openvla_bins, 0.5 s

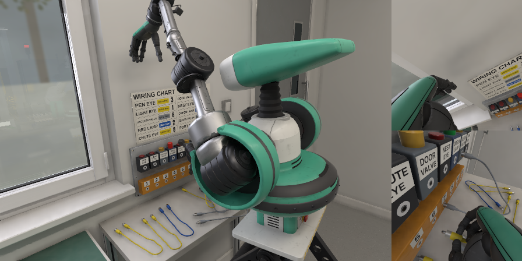R -8 226 1276, -31 80 52, 72 -16 67, 0, tips 18 38 105, 18 60 107, 6 45 63, -10 43 56, -22 42 51. L -179 -277 943, 2 96 29, 79 16 -59, 96, tips 15 12 123, 21 -106 124, 4 -106 125, -13 -107 122, -28 -104 102. Base. Camera 666, -5 -96 -27

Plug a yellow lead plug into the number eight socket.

154 110 148 125 127 132 0 128 128 128 128 128 128 128 128 128 128 128 128 128 128 128 128 128 128 128 128 128 255 128 128 128 128 128 128 128 128 128 128 128 128 128 128 128 128 128 128
